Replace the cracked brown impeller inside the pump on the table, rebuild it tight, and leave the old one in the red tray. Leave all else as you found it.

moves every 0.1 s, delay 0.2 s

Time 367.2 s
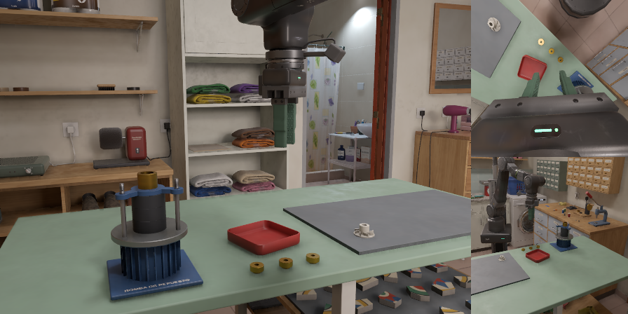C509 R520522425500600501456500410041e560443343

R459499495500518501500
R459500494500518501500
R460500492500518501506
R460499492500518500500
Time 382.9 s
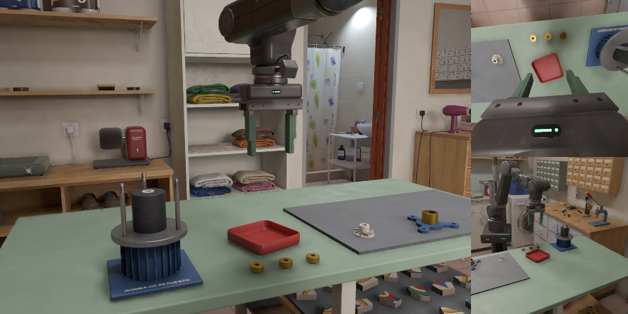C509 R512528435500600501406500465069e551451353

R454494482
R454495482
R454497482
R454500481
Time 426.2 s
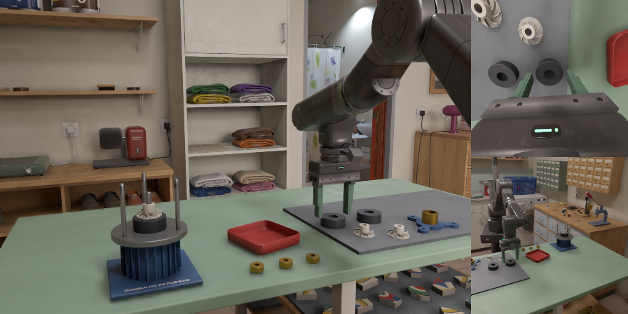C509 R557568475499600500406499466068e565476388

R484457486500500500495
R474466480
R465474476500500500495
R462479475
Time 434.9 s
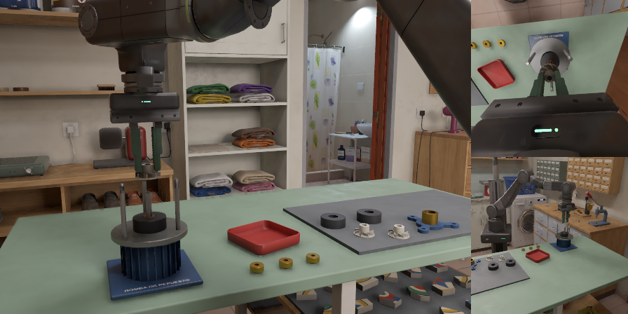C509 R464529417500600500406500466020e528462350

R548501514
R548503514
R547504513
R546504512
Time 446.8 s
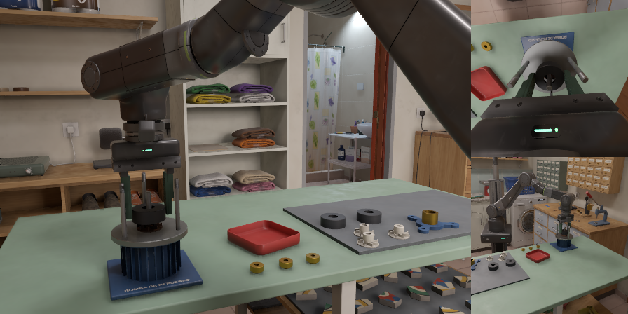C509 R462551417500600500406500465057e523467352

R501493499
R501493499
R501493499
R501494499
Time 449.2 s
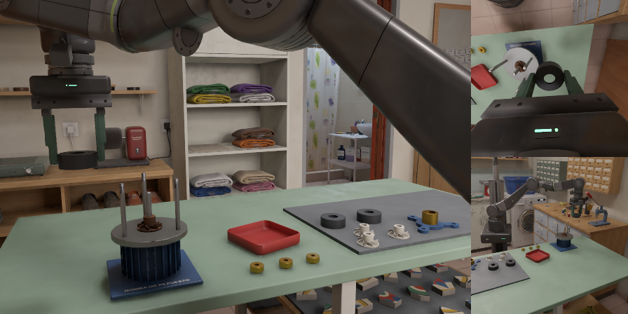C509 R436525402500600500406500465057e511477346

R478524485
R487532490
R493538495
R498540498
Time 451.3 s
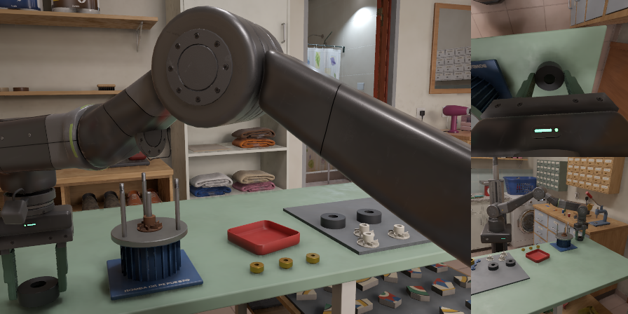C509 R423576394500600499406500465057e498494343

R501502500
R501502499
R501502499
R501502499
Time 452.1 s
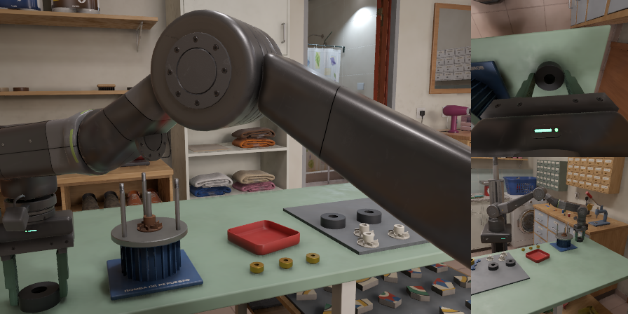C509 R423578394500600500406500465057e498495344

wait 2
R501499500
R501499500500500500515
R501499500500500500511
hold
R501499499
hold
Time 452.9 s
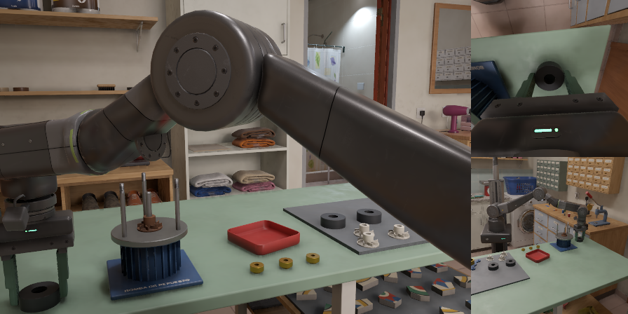C509 R423578394500600499406500465070e498495344

hold
hold
R501495500
R501489500
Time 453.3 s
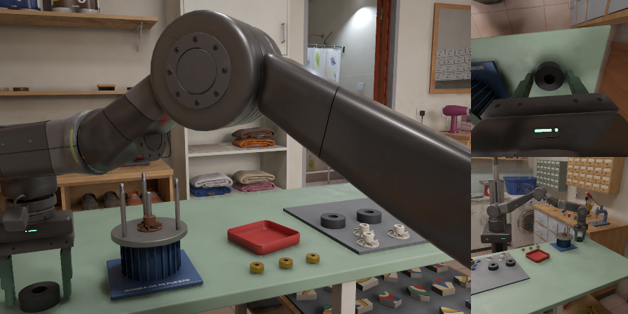C509 R423578394500600499406500465068e498495344

R501480500
R501471500500500500503
R501462499
R501455498500501500495
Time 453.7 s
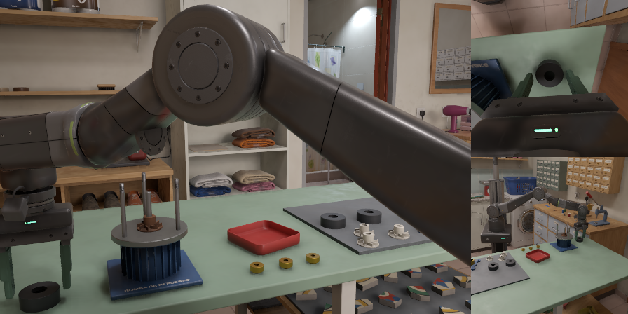C509 R423573394500600500406499465068e498494343

R500452498500500500495
R500453498
R501455499
R503455500500501500495
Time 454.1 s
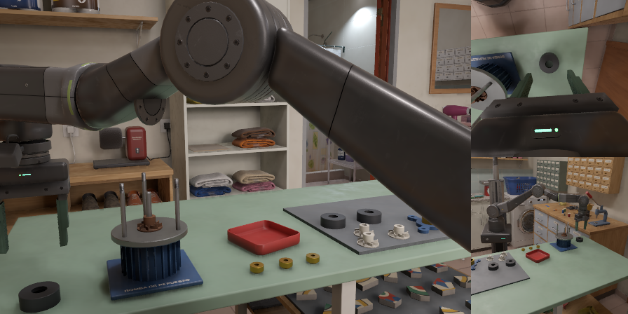C509 R423552394499600500406499465071e500489342

R510458504
R519464510
R529474516500500500495
R536487519501500500495
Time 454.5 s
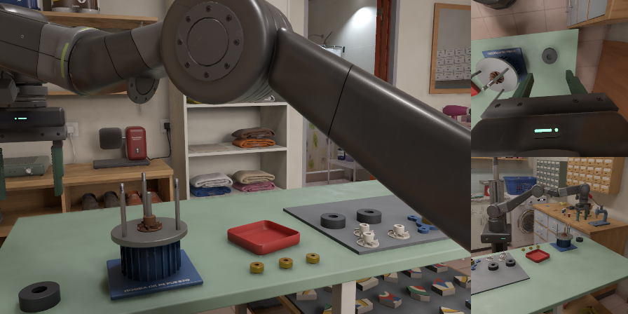C509 R425533395500600500406499466063e502487344

R541496521
R542499521500500500495
R542499522
R541499523500500500495
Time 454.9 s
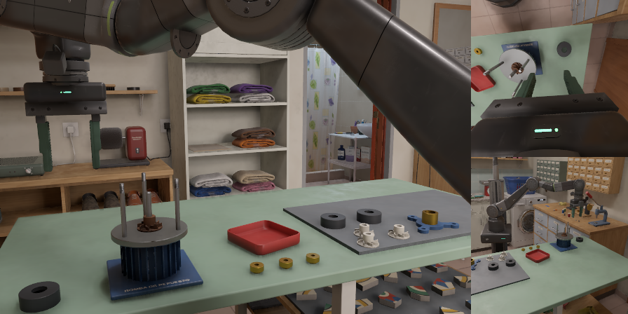C509 R441528404499600500406500466053e515471346

R538503521
R533510518500500499495
R522517512
R508521504501500500495
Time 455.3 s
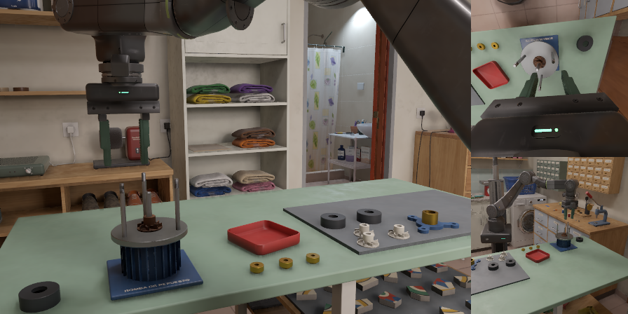C509 R458529414499600500406499466043e525464349

R501518500
R501512499500500500495
R502507499
hold
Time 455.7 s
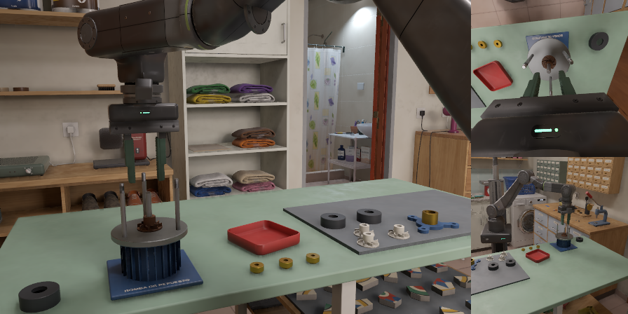C509 R461537417500600500406500466038e525464350

hold
R501499499
R501501499
R501505500
R501509500
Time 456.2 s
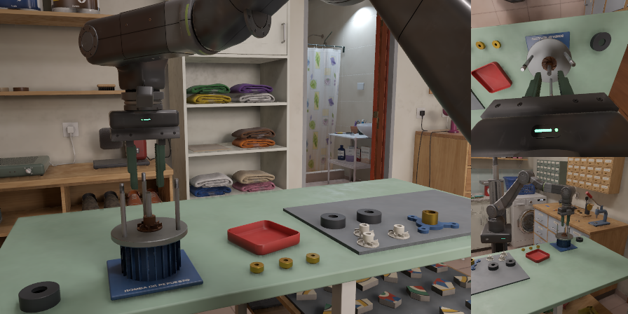C509 R462539417500600500406500466033e525465350

R501512500500500500503
R501515500
R501517500
R501517499
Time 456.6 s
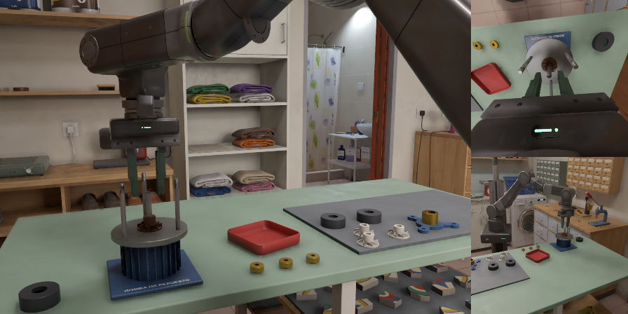C509 R462544417500600500406500466033e524466351

R501516498500499500503
R500513499500499500503
R501510499500500500503
R501506499501500500494
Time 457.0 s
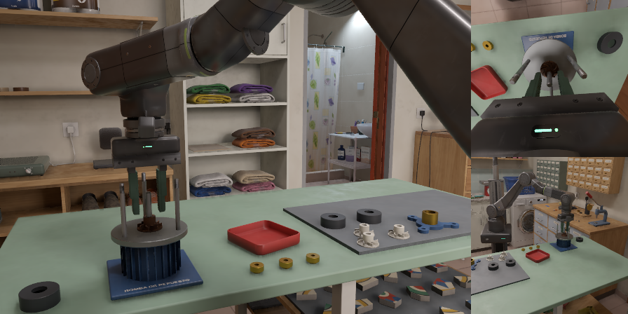C509 R462552417500600500406500465033e523468352

R501503499
R501501499500500501500
R501499499500500501505
hold
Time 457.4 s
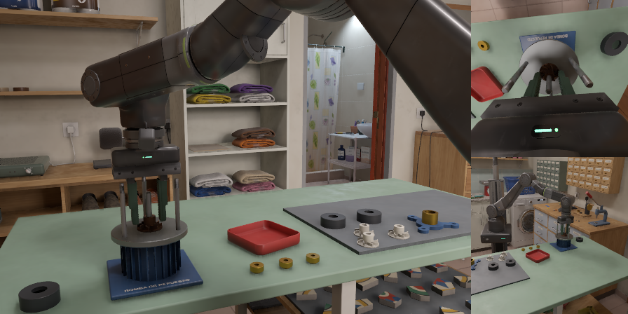C509 R462555417500600500406500465036e522468352

hold
hold
hold
hold
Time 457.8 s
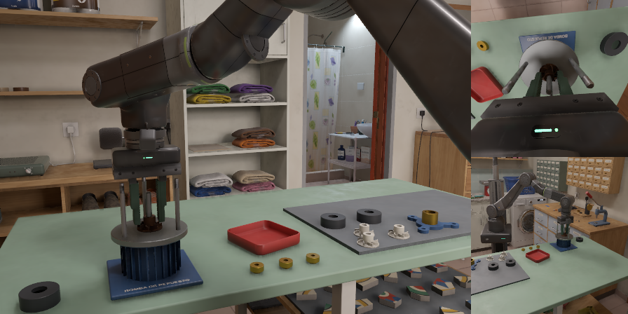C509 R462555417500600500406500465031e523468352

R501499499500501500496
hold
R501499499500500500500
hold
R501499499500500500496
hold
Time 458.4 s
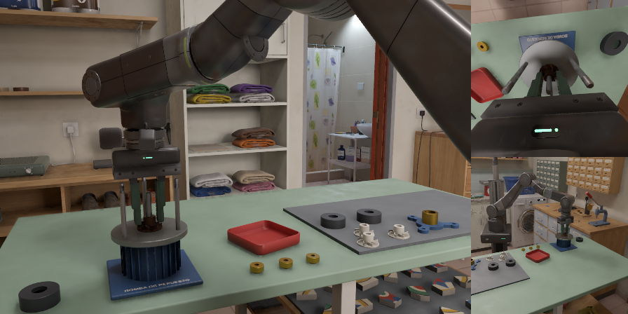C509 R462555417500600500406500466027e523468352

R501499499500500500496
hold
R501499499500500500496
hold
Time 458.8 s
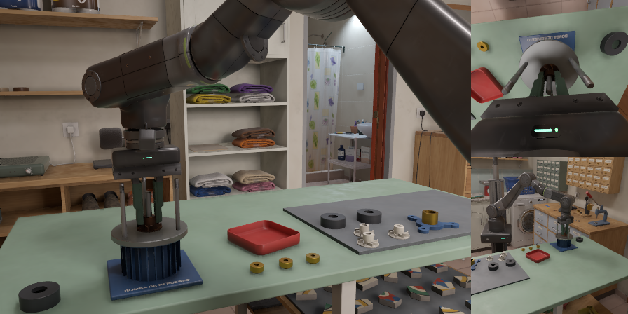C509 R462555417500600500406500466020e522468352

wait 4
R501498500
R502495500
R502494499
R502493499
R501493499
R501494499
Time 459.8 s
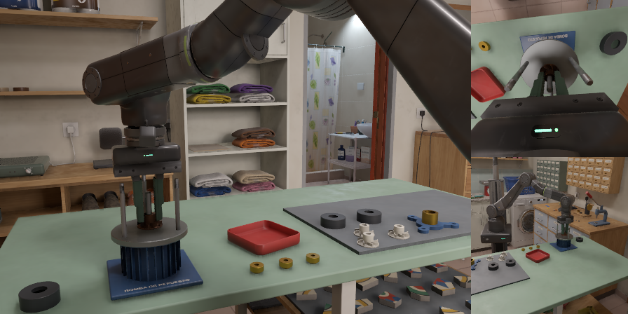C509 R462554417500600500406500466020e523468352

R501494499
R501494499
R501493499
R501493499
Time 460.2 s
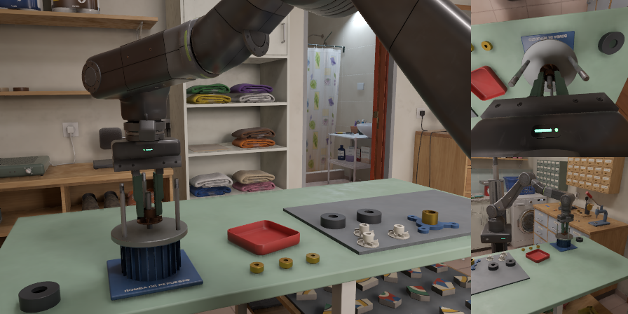C509 R462551417500600500406500466020e523467352

R501493499
R501494499
R501493499
R501493499
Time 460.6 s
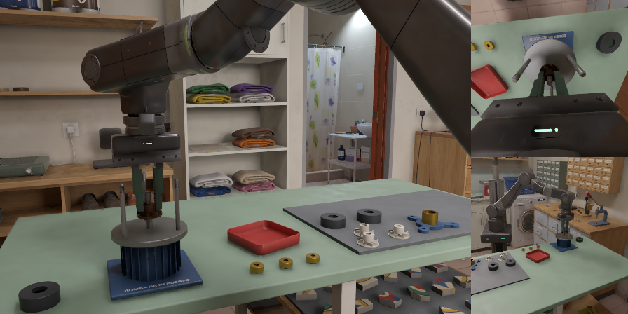C509 R462549417500600500406500466020e524467352

R501493499
R501494499
R501494499
R501494499
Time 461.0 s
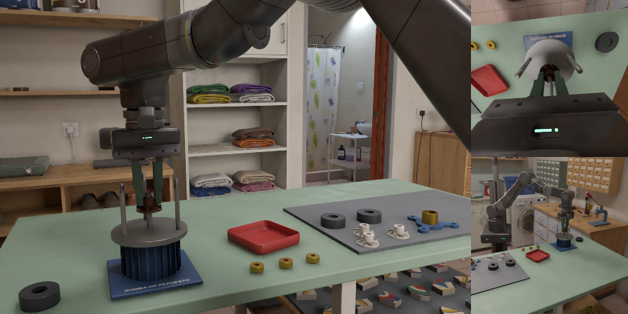C509 R462546417500600500406500466020e524466351

R501494499
R501494499
R501493499
R501493499
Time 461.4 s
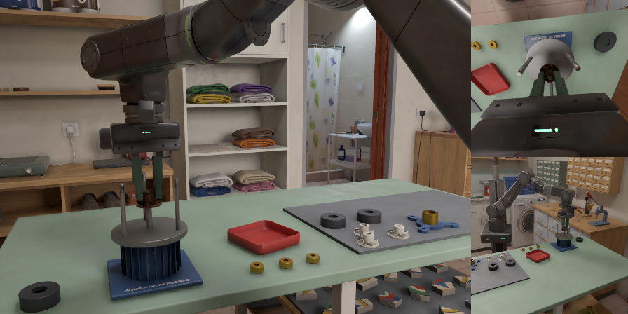C509 R462544417500600500406500466020e524466351

R501493499
R501493499
R501494499
R501494499
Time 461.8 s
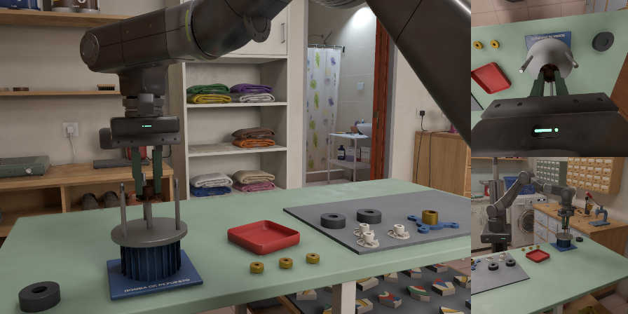C509 R462541417500600500406500466020e525465351

R501493499
R501493499
R500493499
R500493498
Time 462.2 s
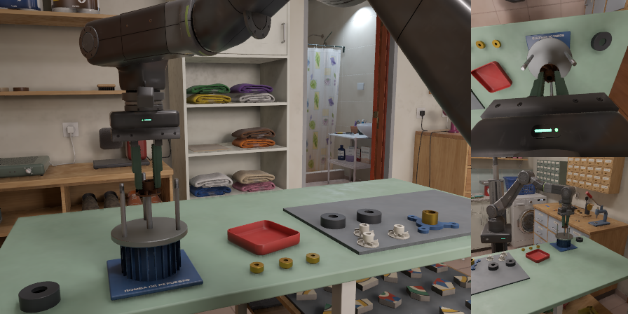C509 R462539417500600500406500466020e525465351

hold
R501498499
hold
hold
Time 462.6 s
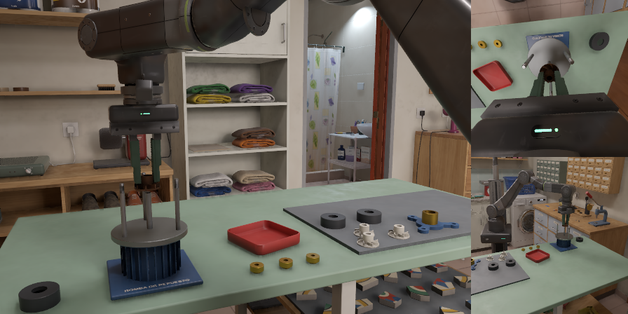C509 R462537417500600500406500466020e525465350

R502492499
R502484499
R505476502
R511474506
R526484515
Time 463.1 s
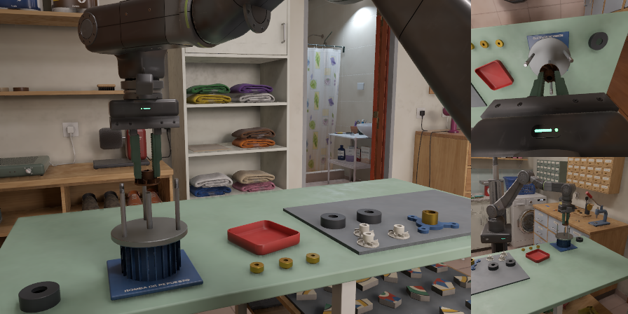C509 R462534417500600500406500466020e526464350

R538497523
R542503528
R541503527
R541503526
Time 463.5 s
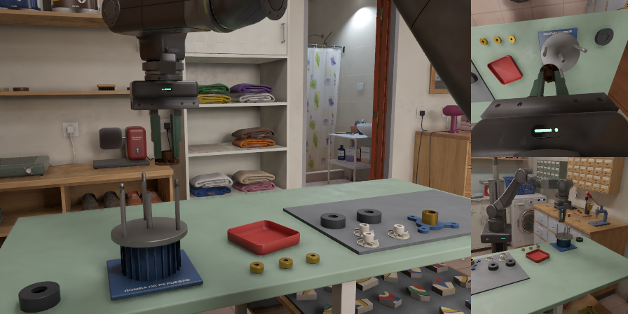C509 R474528426500600500406500466020e533461354

R541503526
R541504526
R540507526
R538513525
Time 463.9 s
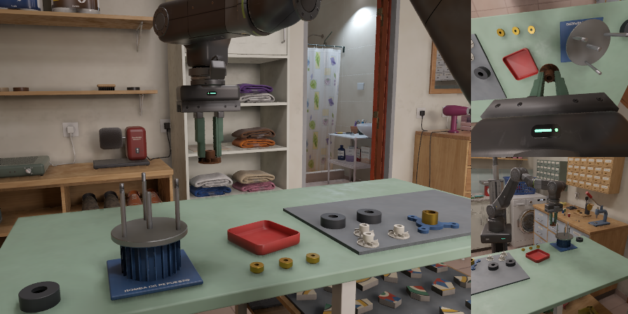C509 R492529438500600500406500466020e541460360

R536519524
R532528520
R526536516
R516542511
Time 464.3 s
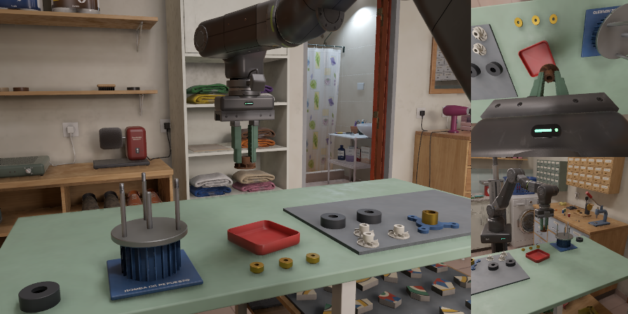C509 R507535448500600500406500466020e545461365

R508546506
R504545502
R502542500
R501534499
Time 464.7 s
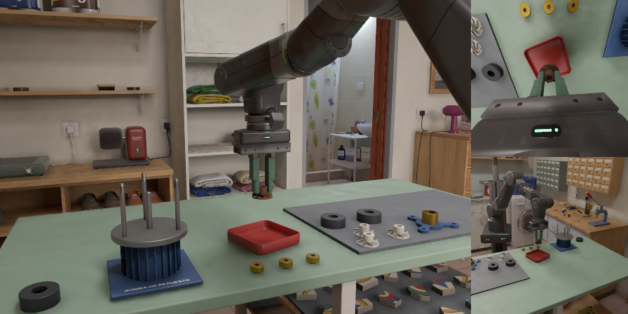C509 R514554454500600500406500466020e546466372

R501526499
R501517499
R500510499
R500504499
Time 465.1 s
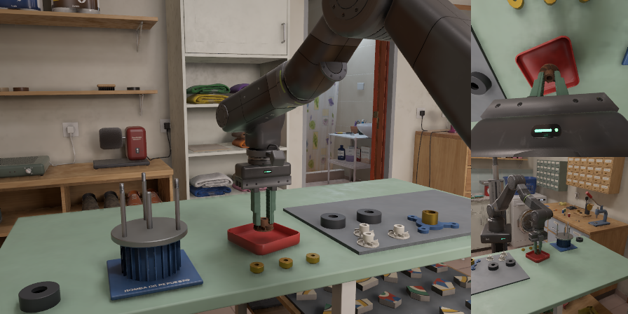C509 R515571454500600500406500466020e544472376

R500501499
hold
hold
R501500499
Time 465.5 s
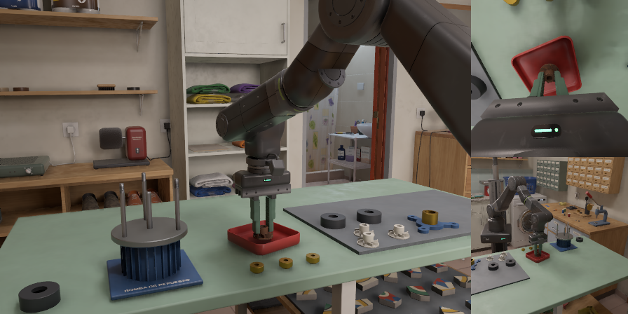C509 R514573454500600500406500466020e543473377

R501501499
R501502499
R501502499
R501502499
R501501499
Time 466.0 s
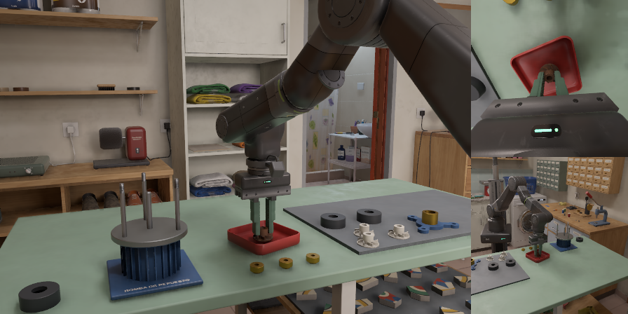C509 R514575454500600500406500466020e543473377

R501501499
R501501499
R501502499
R501502499
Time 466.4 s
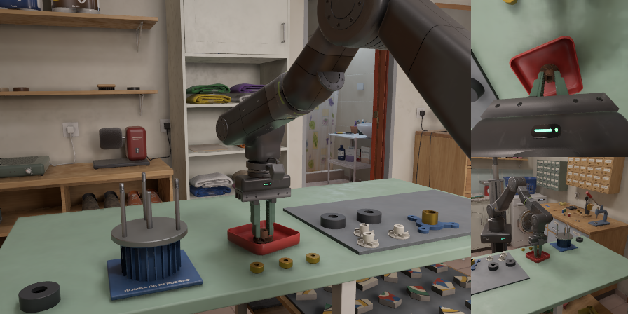C509 R514576454500600500406500466020e543474377

R501499499
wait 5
R501499499500500500514
R501499499500500500512
hold
hold
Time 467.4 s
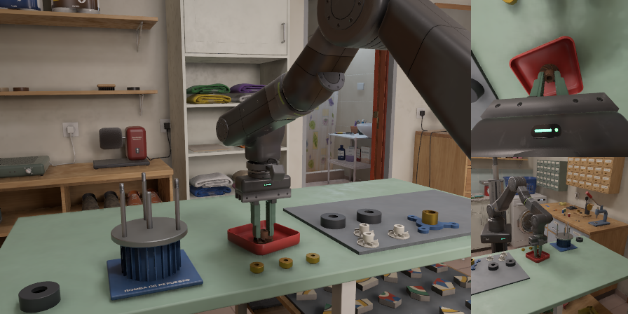C509 R514576454500600500406500466026e543474377

R500496499
R500491500
R501484500
R502477499
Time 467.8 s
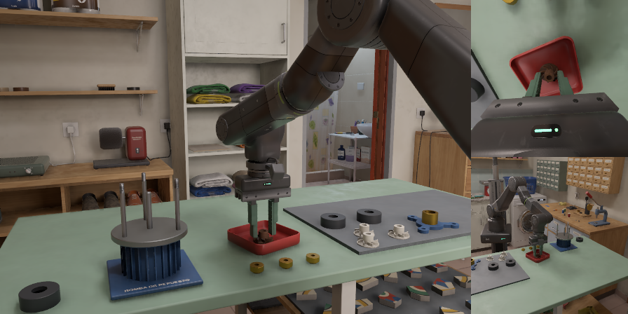C509 R514575454500600500406500466032e543474377

R505471498
R511467499
R520472500
R531484502
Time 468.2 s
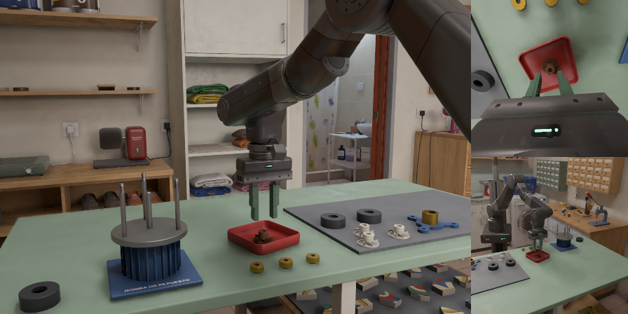C509 R517562454500600500406500466032e546468374

R538494503
R540498502
R540499501
R542499502
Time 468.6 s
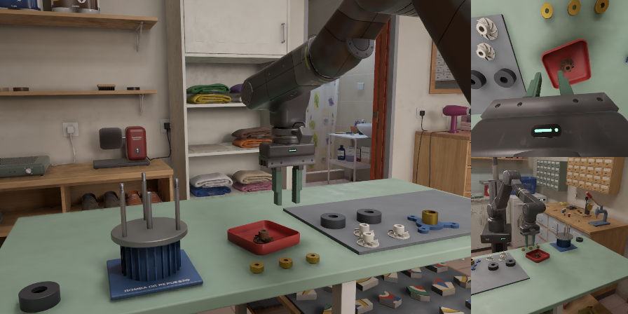C509 R532558456500600500406500466032e554463373

R542499502
R542498502
R541498501
R539500501
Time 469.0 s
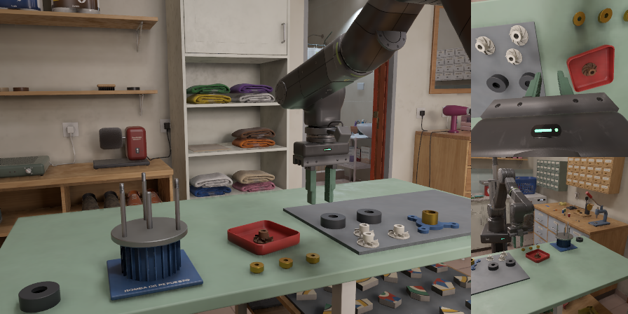C509 R550558457500600500406500466032e563461374

R537503501
R533506502
R525511501
R514517500
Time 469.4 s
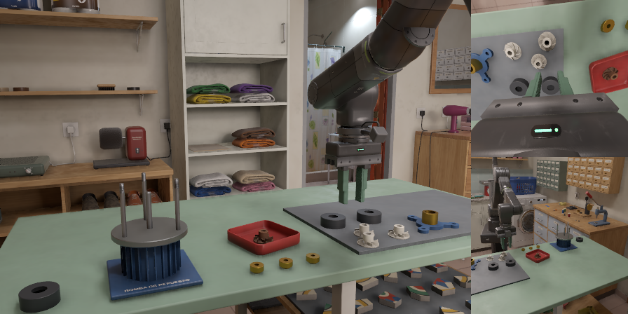C509 R566560458500600500406500466032e570460375

R505517500
R501512500
R500507499
hold
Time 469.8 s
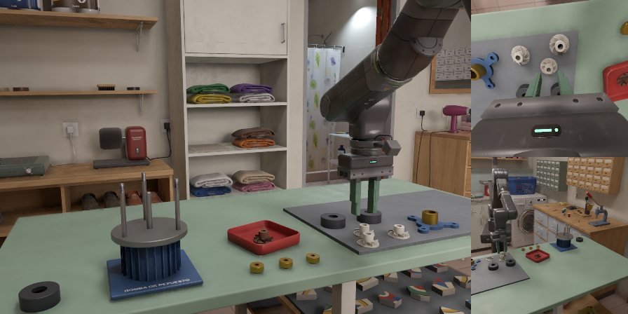C509 R570566459500600500406500466032e572462378

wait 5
R500500499
hold
R500499499
hold
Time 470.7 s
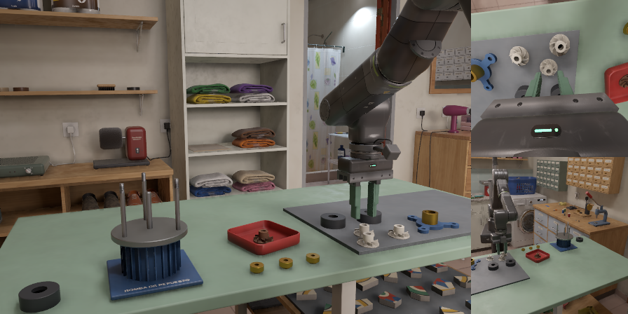C509 R570567459500600500406500466032e571462378

R500500499
R501504499
R502508499
R502510499500499501500
R501509499500499501503
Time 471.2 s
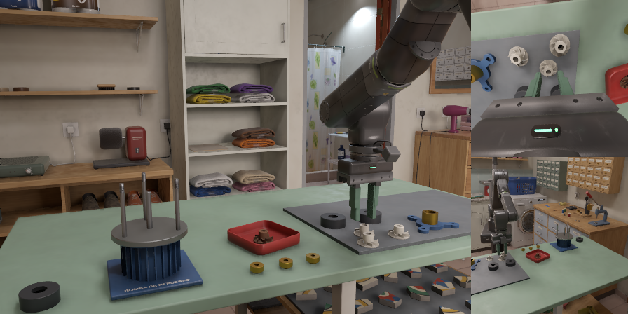C509 R570569459500600500406500466032e571463378

R501509499501500500500
R501508499
R501505499500500500496
hold
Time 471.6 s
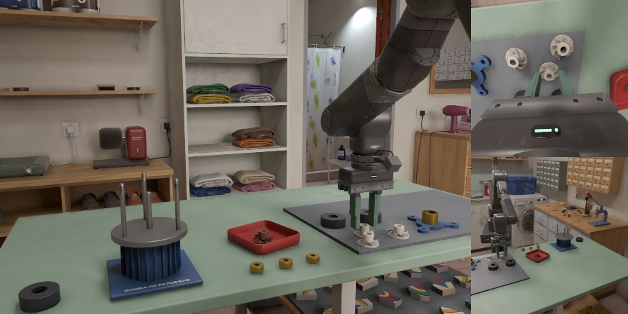C509 R570574458499600500406500465035e571464380

hold
hold
hold
hold
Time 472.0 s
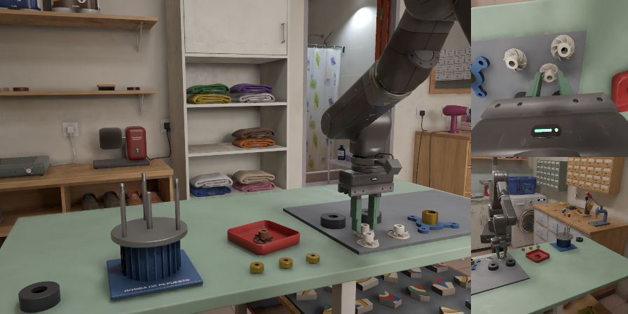C509 R570574458499600500406499465031e571465381

R501499499500500500495
R501500499
R501500499500500500495
hold
R500499499500500500495
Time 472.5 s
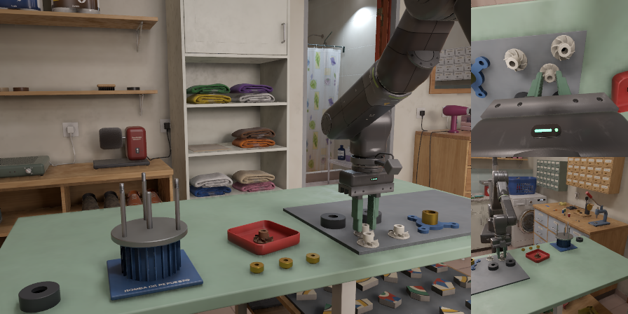C509 R571575458499600500406499465021e571465381

hold
hold
hold
R501499499500500500495
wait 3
R500493499
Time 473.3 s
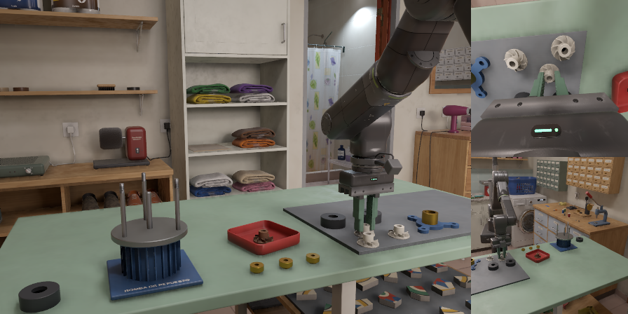C509 R571575458500600500406499465020e571465381

R500485500
R501475499
R500467498
R495459496
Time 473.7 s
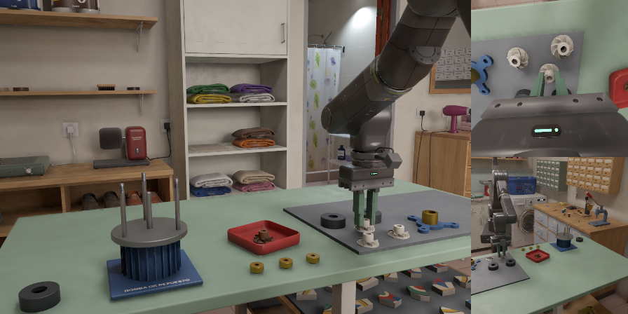C509 R571569459500600500406499465020e572463378

R487457495
R475463491
R464472487500500500500
R458478486
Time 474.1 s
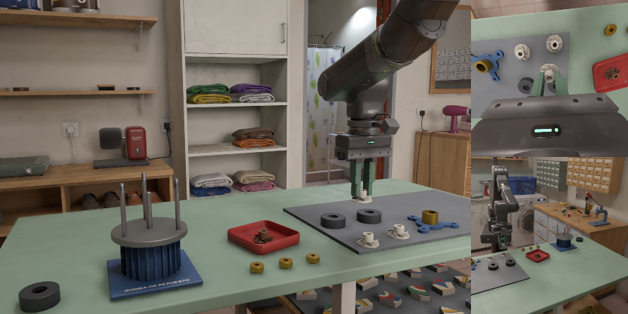C509 R564551456500600500406500465020e570456371

R457482486
R457483486
R456483485
R455483485
